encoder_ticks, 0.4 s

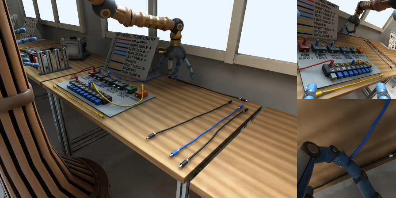R joints -30 40 65 57 -37 -79 -36, 743 -238 75, 0 0 -100, 97 26 0, 0, tips 0 -9 165, 121 0 174, 0 10 165, -121 0 174. L joints 13 -56 33 98 126 -90 34, 123 297 244, 84 -55 1, -19 -26 95, 195, tips 0 110 179, 110 0 179, 0 -109 179, -109 0 179. Torso joints 622. Camera -220 -1006 505, 63 64 -44, 72 -70 0
1702,2504,2790,2699,1632,1149,1641,0,0,-9,165,121,0,174,0,10,165,-121,0,174,2196,1413,2424,3162,3480,1026,2429,195,0,110,179,110,0,179,0,-109,179,-109,0,179,622

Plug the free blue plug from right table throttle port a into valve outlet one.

1703,2504,2790,2699,1632,1148,1641,0,0,-2,160,121,0,174,0,1,159,-121,0,174,2197,1413,2423,3162,3480,1026,2429,195,0,110,179,110,0,179,0,-110,179,-110,0,179,622
